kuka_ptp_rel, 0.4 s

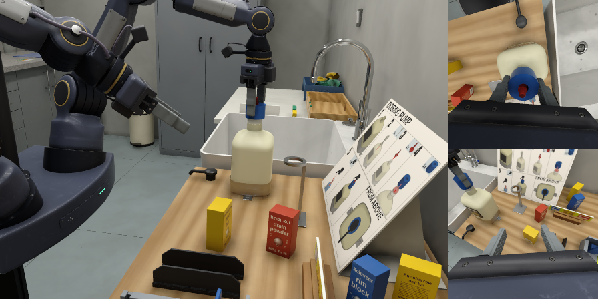R joints -60 -4 -34 131 -58 14 41, 421 -77 270, 69 39 -61, 49 -87 0, 66. L joints -25 35 -35 72 0 76 157, 539 243 226, 0 0 -100, 31 95 0, 50. Torso joints 505. Base. Camera 618 -718 454, -15 93 -34, 98 17 3

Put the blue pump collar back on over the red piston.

R: PTP_REL {A1 0.00, A2 -0.14, A3 0.09, A4 0.07, A5 -0.16, A6 0.11, A7 0.15}
L: PTP_REL {A1 0.00, A2 0.21, A3 0.00, A4 1.28, A5 0.10, A6 -1.49, A7 0.05}
L: GRIP(40.2)
